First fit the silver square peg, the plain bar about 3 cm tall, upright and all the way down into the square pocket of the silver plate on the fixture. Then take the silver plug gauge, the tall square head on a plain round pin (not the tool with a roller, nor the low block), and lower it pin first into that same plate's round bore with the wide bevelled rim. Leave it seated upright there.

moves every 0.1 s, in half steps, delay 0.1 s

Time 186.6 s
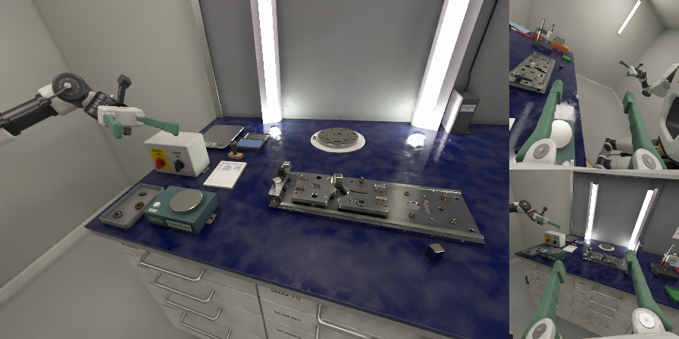C534 R501538242507507599595469495124e463560102 L433548373578507438445462426124e318543367

hold
L510504495502500501500
L525508490503498503493
L546514484506494505500
L566522476508492509495
L582528468509490511500
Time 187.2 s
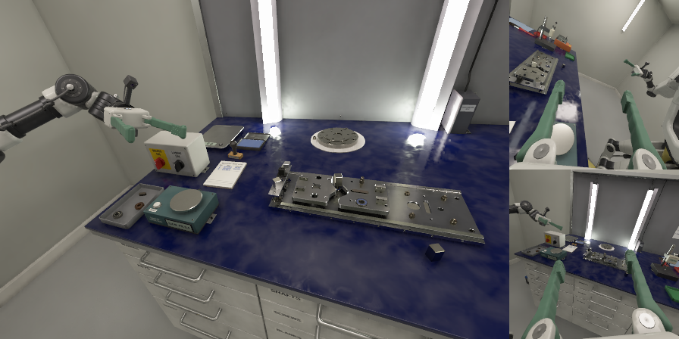C534 R501538242507507599595469495124e463560102 L440551370579512440448463423114e320546367

L591530466511490512494
L594532466511488512500
L594532466512488511495e555524511
L594530466514488512500e563524513
L595530464512488513494
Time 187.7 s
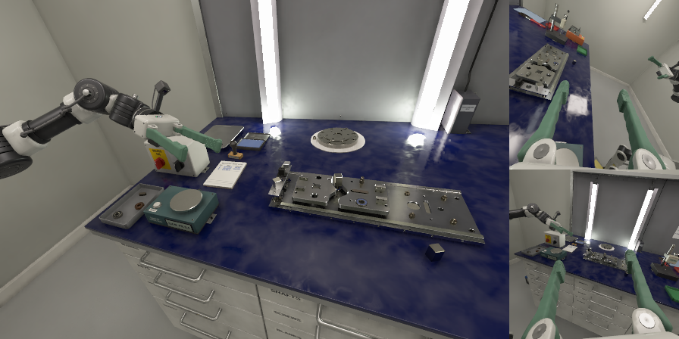C534 R501538242507507599595469495124e463560102 L466559361582526449459465416101e333551371

L595532464512488513500
L594532466514488512495
L594532466512488511500
L594532466511488512495e600528492
L594532466512488513500e607526485
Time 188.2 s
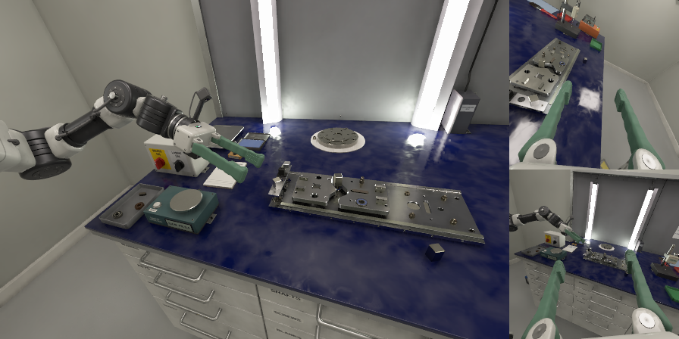C534 R501538242507507599595469495124e463560102 L492568351583540461471470409088e355557374

L594532463512488513494
L594532463512488513500
L594532463514490512495
L594532466514490512500
L594532466512488513494
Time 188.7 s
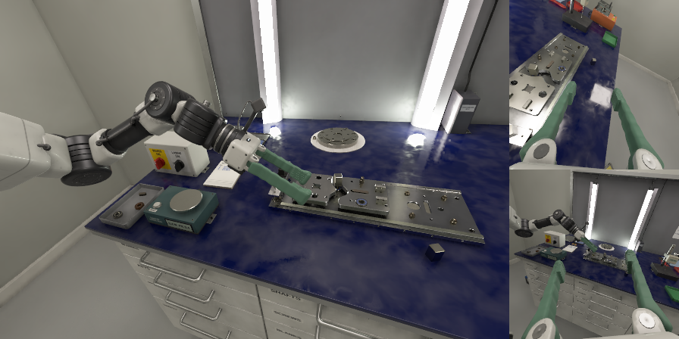C534 R501538242507507599595469495124e463560102 L519577342580554474483478404074e385562369

L594532463512488513500
L594532463514488512496
L594530466514488512500
L593532464511490512495e597482441
L591536466511490512500e591478439
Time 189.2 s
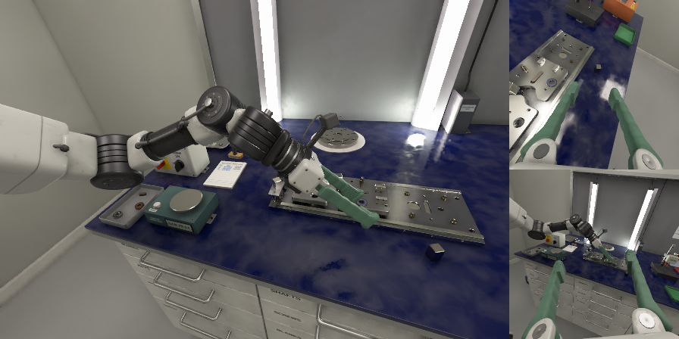C534 R501538242507507599595469495124e463560102 L543585334575564486494486401064e414559358

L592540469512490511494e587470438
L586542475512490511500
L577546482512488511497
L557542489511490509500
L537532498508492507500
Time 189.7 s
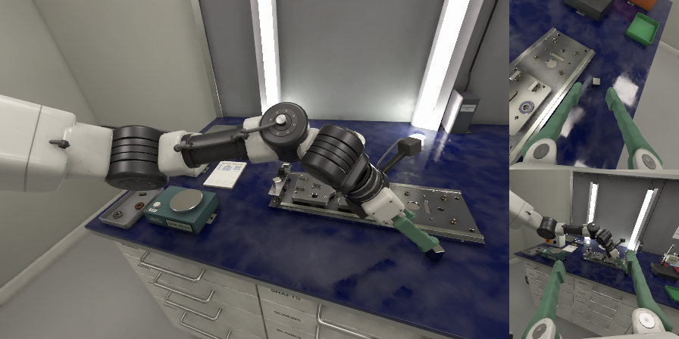C534 R501538242507507599595469495124e463560102 L569597326567574501505497400050e438549342

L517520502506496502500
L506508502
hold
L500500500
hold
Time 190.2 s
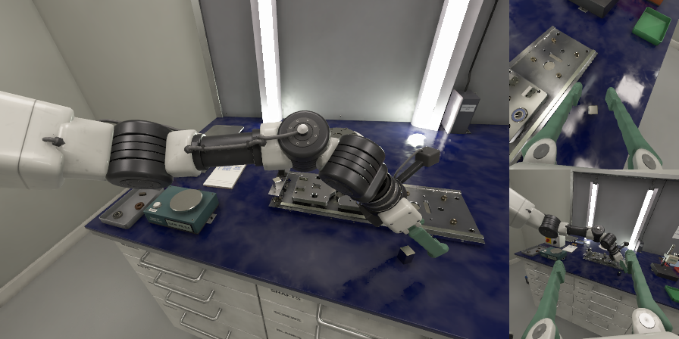C534 R501538242507507599595469495124e463560102 L572600326566575504507500400050e444545336

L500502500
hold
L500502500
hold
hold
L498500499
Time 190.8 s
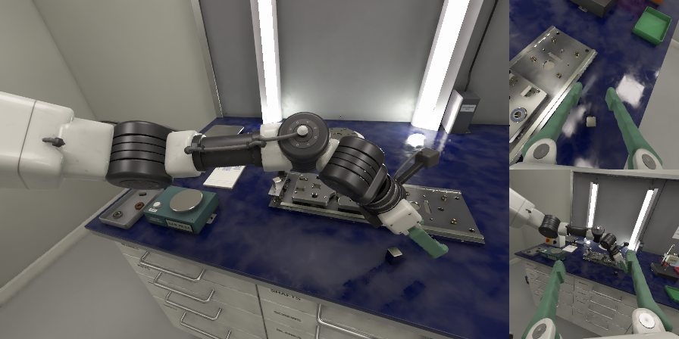C534 R501538242507507599595469495124e463560102 L572601326566575505507500400050e444545336

L486500501500496503500
L470500503500494506500
L449502503498492509500
L434504503498488511500
L434508506498488511500
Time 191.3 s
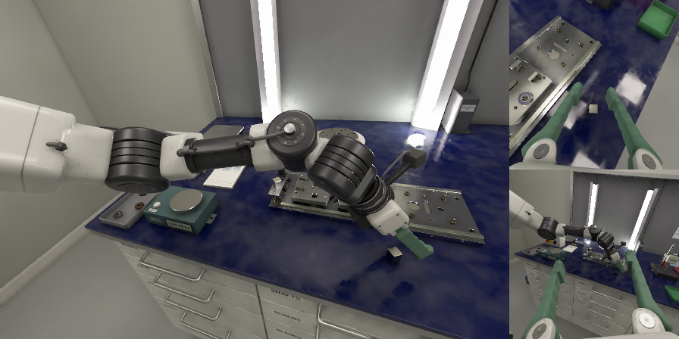C534 R501538242507507600595469495124e463560102 L563601327562578507512500401050e441549338

L447514506499488510491
L478528504499492507500
L509538505499498504488
L519536506500500503500
L514528505502500501463
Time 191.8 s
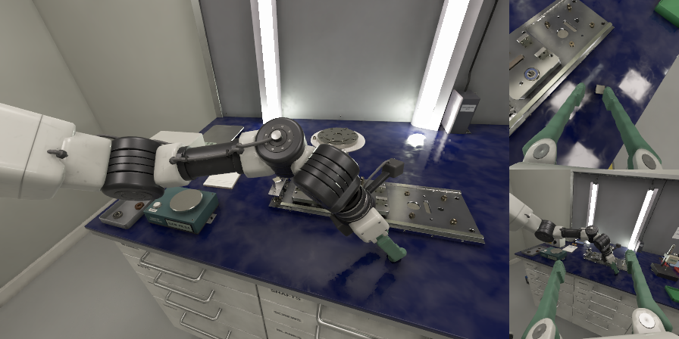C534 R501538242507507599595469495124e463560102 L556607328556582511519500402037e437553339

L510512501
hold
hold
hold
hold
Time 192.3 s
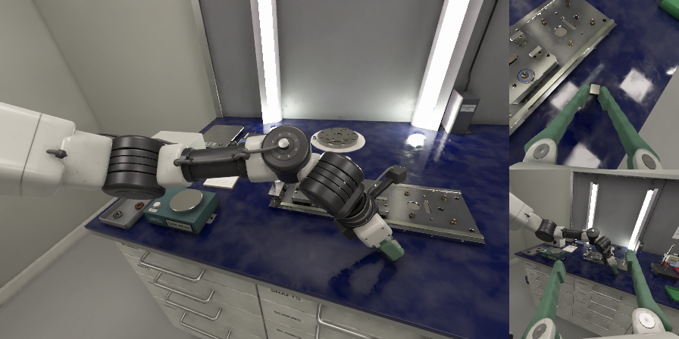C534 R501538242507507599595469495124e463560102 L558610328556582511519500402018e438552338

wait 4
L500498500
Le498506496
hold
hold
hold
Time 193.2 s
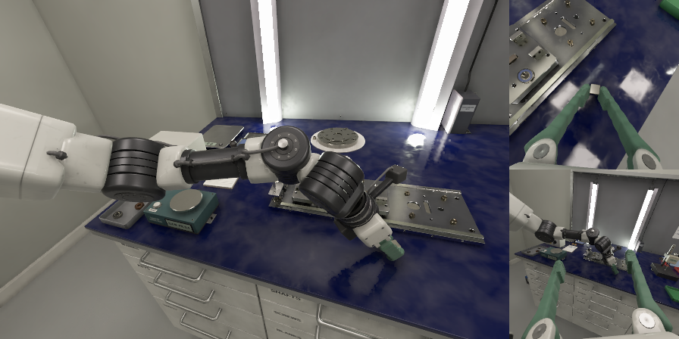C534 R501538242507507599595469495124e463560102 L558610328556582511519500402018e438553338

L500484500
L500464500
L499440504
L495424509
L486424531499508502500
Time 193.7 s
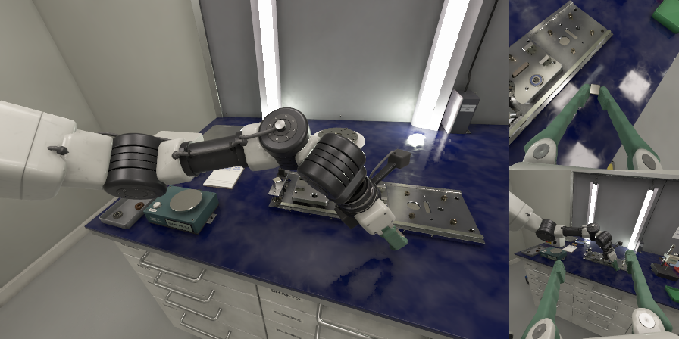C534 R501538242507507600595469495124e463560102 L558600329557582511519500402018e438552338

L477436554497516503500
L467460577495522506500e494476540
L460484590496526507500e486474549
L459496592496528507500e482470556
L461498593495528506500e482464556
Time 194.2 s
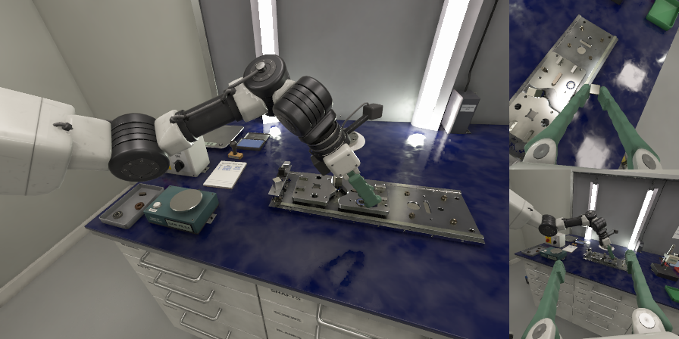C534 R501538242507507599595469495124e463560102 L549588347555584499501498400018e437546348

L458502593495526506500
L459500592496526505500
L460500585496524505500
L463500579498522506500
L470502564499518504500
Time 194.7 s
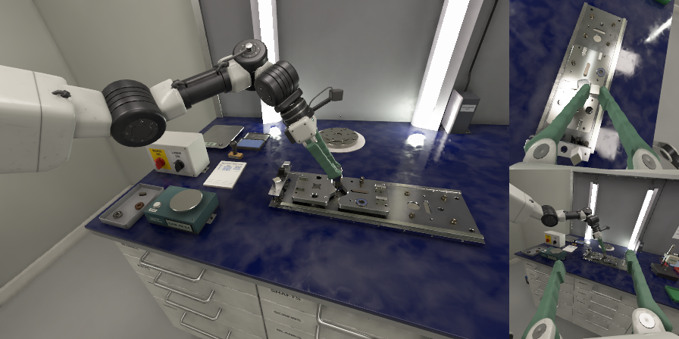C534 R501538242507507599595469495124e463560102 L538588372549585482477493403018e433534362

L480506547500514503500
L487510533500510503500
L486512531500510503500
L489526525
L494542516
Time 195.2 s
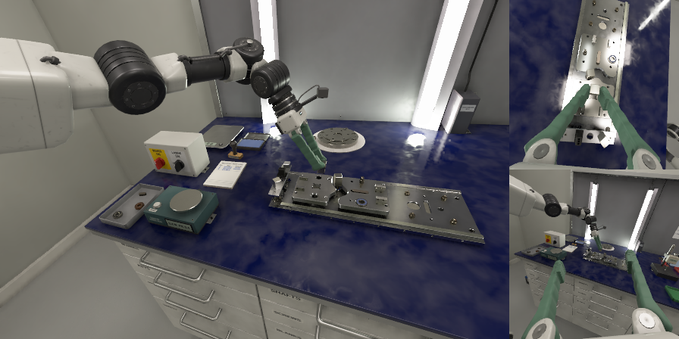C534 R501538242507507599595469495124e463560102 L532590383544586475465491407018e437518365

L499546507500500500500
L502536504e508498491
L502522501
hold
hold
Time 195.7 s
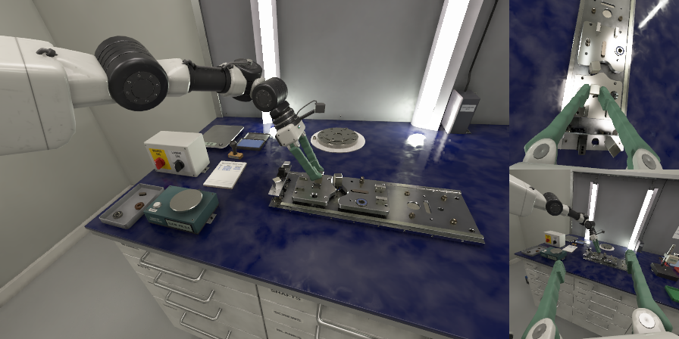C534 R501538242507507599595469495124e463560102 L531600384544586475464491407018e439516363

hold
L505492518505494497500e492512506
L505490515
L489502482499500502500e473534519
L482512466495502503500e467538519
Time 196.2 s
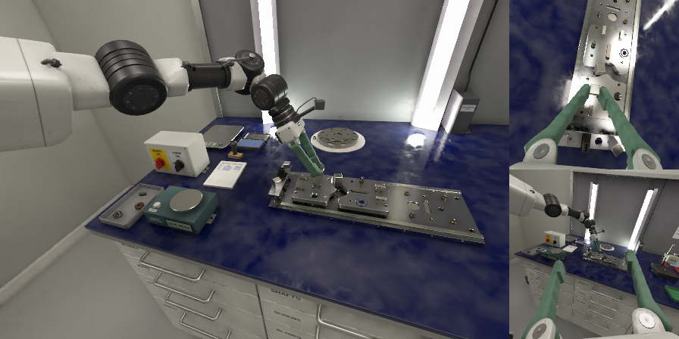C534 R501538242507507600595469495124e463560102 L532599386546586478467494406018e437518364

L483508471e467536519
L491500486e477520511
L497498497500500500500
hold
L500500500
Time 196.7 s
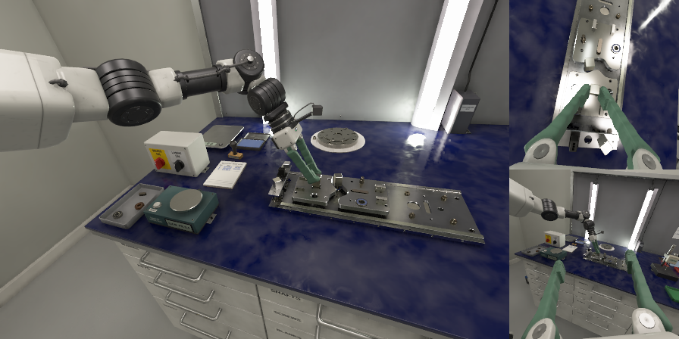C534 R501538242507507599595469495124e463560102 L529600381544586476466492406018e431526368

hold
hold
L500504500
L500508500
L500508500
L502506501
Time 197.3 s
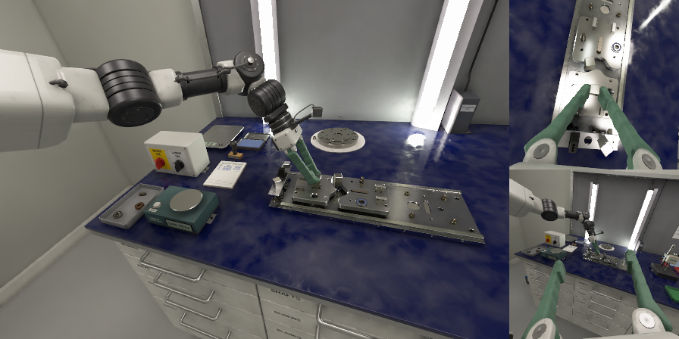C534 R501538242507507599595469495124e463560102 L529601381544587476466492406018e431526368

hold
L502502501
L503502503
L506504502
L504506501500500497500
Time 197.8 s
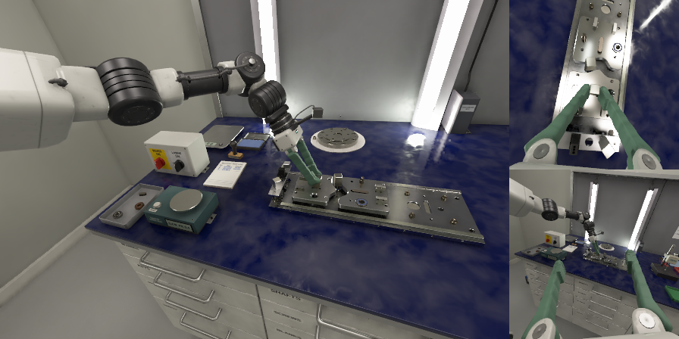C534 R501538242507507599595469495124e463560102 L530602381544586476466492406018e432525367

L502502501502498491500
L500506500505498488500
L500508500506500487500
L498506499505500488500
L498506499502500491500
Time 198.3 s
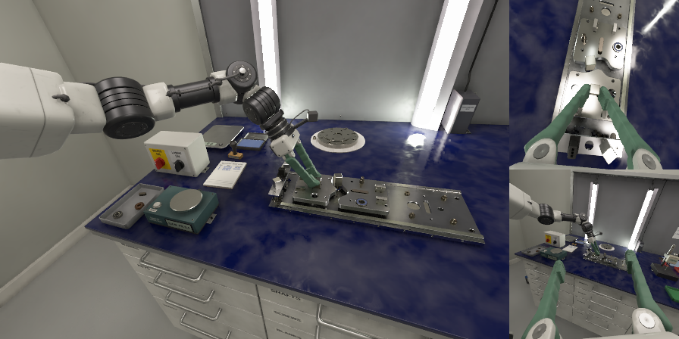C534 R501538242507507599595469495124e463560102 L529603381551584480466498406018e424534370

L498508499
L498508499
L498508499500500500500
hold
hold
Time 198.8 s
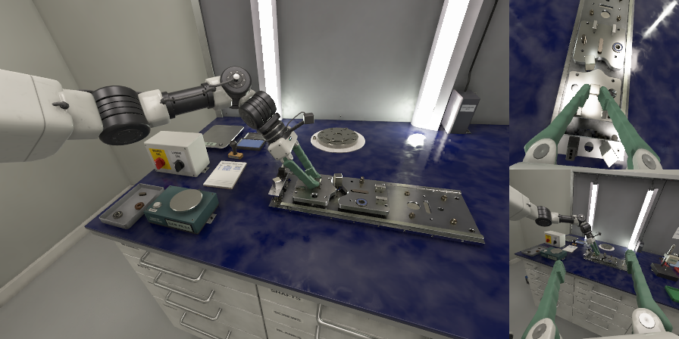C534 R501538242507507600595469495124e463560102 L529604381554582481466500406018e419538371

L500506500499500502516
L500502500
hold
L500498500
L493488502
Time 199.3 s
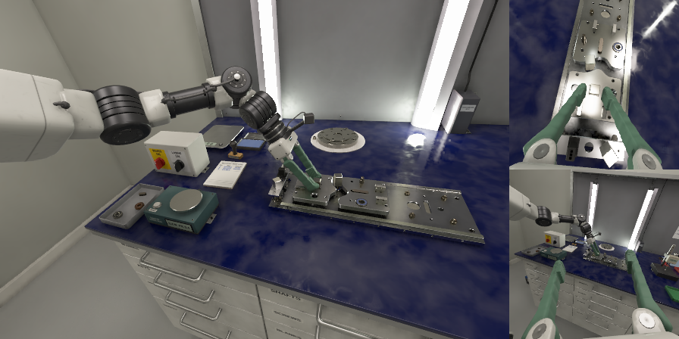C534 R501538242507507599595469495124e463560102 L529604381554582480466499406034e419537371

L488472505
L482450505
L476438503502500501500
L472450502500488503500
L469470499499478504505
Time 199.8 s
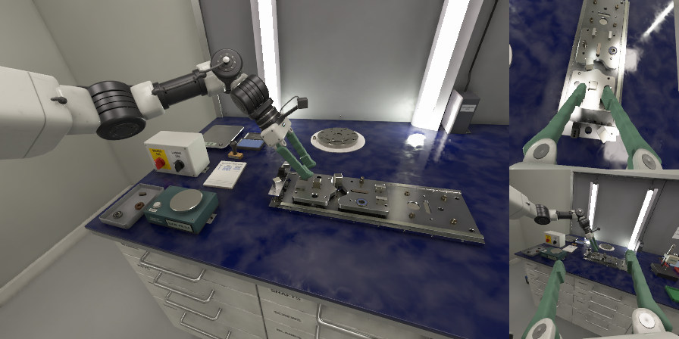C534 R501538242507507600595469495124e463560102 L525592382554582482468500405034e415536375

L466486497499472504500e456514517
L464492498499468504507e455504521
L461500495500468506500e459500520
L460502494500468506500e463496518
L457504494499468504500e469492518
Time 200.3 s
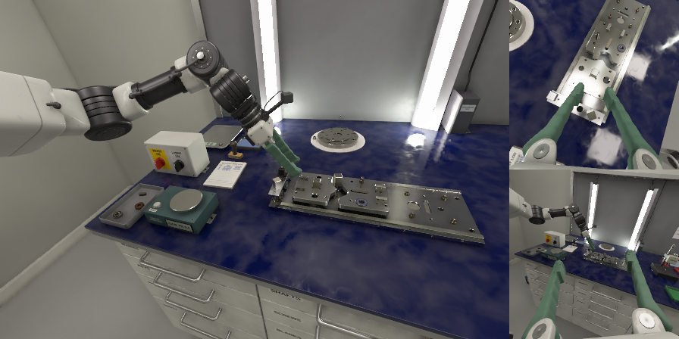C534 R501538242507507600595469495124e463560102 L514590381553584498497500400042e403538380

L459502496499468504505e474486517
L459504496499468507500e484482515
L460502497499470507500e491478513
L461504495499472504500e492478512
L467502498499476504503e496476510
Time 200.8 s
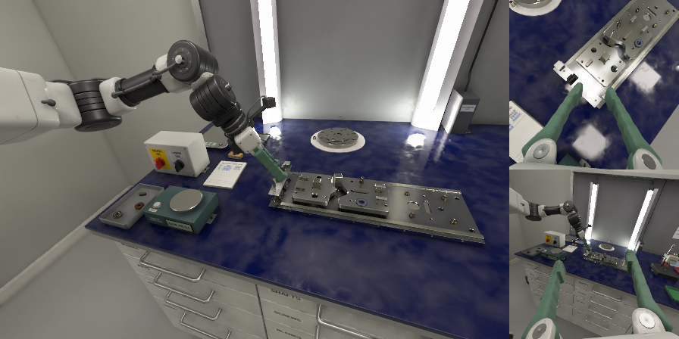C534 R501538242507507600595469495124e463560102 L503590380548587513527500404047e397534384

L476502497499482504500e502480507
L484500500500488503500e505484504
L493502499500494503500
hold
L500500500
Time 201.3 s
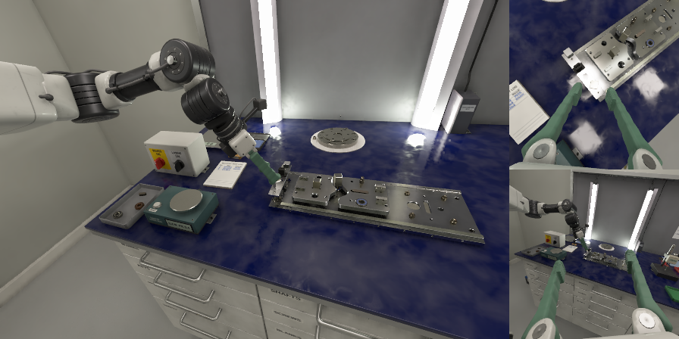C534 R501538242507507600595469495124e463560102 L498591379544588519539500408050e396530386

hold
L502500501500500500494
L506512502e500494503
L512524505500500500490e502490504
L516534506e504500498
L519538506
